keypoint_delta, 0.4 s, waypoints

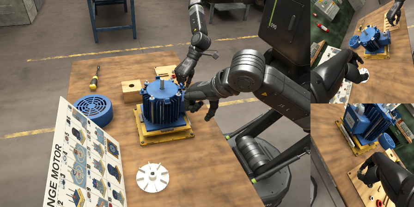R 134 655 914, 0 100 0, -74 0 -67, 1, tips 15 34 124, 16 57 126, 7 44 64, -10 41 57, -21 41 52. L 125 460 509, 0 100 0, 72 0 -69, 22, tips 15 -21 124, 15 -72 125, 6 -44 74, -10 -40 66, -21 -39 59. Base. Camera 702, -1 64 77, 100 1 0

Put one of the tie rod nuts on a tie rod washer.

R490383485497501498504501504t502511497i502489496m500501499r499503499l500501500 L500500500497500503504500497t500500500i500499500m500500500r500500500l500500500 B500500500
